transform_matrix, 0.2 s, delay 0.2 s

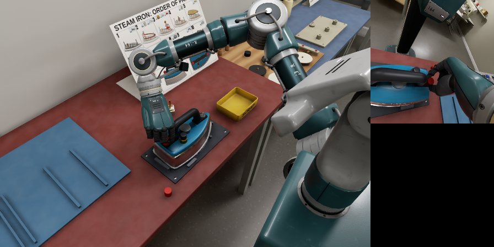R 445 -88 104, 0 0 -100, -81 59 0, 1, tips 6 35 124, 25 58 127, 7 45 69, -10 42 62, -22 41 56. Base. Camera 113 308 707, 38 -57 -72, -83 -56 0
matrix: -0.589 -0.808 -0.003 0.445 -0.808 0.589 -0.004 -0.088 0.005 0.000 -1.000 0.104; gripper: 0.001; thumb: 0.006 0.035 0.124; index: 0.025 0.058 0.127; middle: 0.007 0.045 0.069; ring: -0.010 0.042 0.062; little: -0.022 0.041 0.056
base: 0.000 0.000 0.000

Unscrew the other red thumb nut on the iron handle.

matrix: -0.588 -0.809 -0.002 0.445 -0.809 0.588 -0.005 -0.088 0.005 -0.001 -1.000 0.103; gripper: 0.009; thumb: 0.007 0.029 0.124; index: 0.024 0.063 0.126; middle: 0.007 0.045 0.068; ring: -0.010 0.042 0.061
